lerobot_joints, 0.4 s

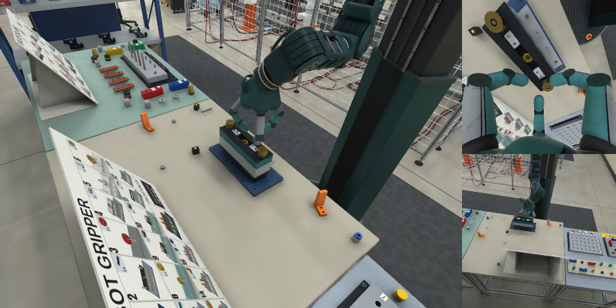R joints -40 4 102 -40 -95 -109, 388 161 143, -1 -1 -100, -78 62 0, 40, tips 0 -28 136, 24 14 136, -24 14 136. Torso joints 842. Base. Camera 539 657 551, -13 -72 -68, -99 14 4
{"j1.pos": -40.4, "j2.pos": 3.6, "j3.pos": 102.1, "j4.pos": -39.9, "j5.pos": -95.3, "j6.pos": -108.7, "grip.pos": 27, "thumb_x.pos": 0.0, "thumb_y.pos": -27.9, "thumb_z.pos": 135.9, "index_x.pos": 24.3, "index_y.pos": 14.1, "index_z.pos": 136.4, "middle_x.pos": -24.4, "middle_y.pos": 14.1, "middle_z.pos": 136.2, "t1.pos": 842.3, "forward.pos": 0.0, "left.pos": 0.0, "turn_left.pos": 0.0}

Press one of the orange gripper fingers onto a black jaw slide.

{"j1.pos": -44.4, "j2.pos": 0.6, "j3.pos": 100.8, "j4.pos": -35.9, "j5.pos": -82.5, "j6.pos": -117.2, "grip.pos": 27, "thumb_x.pos": 0.0, "thumb_y.pos": -27.9, "thumb_z.pos": 135.9, "index_x.pos": 24.4, "index_y.pos": 14.2, "index_z.pos": 136.5, "middle_x.pos": -24.5, "middle_y.pos": 14.1, "middle_z.pos": 136.2, "t1.pos": 842.3, "forward.pos": 0.0, "left.pos": 0.0, "turn_left.pos": 0.0}
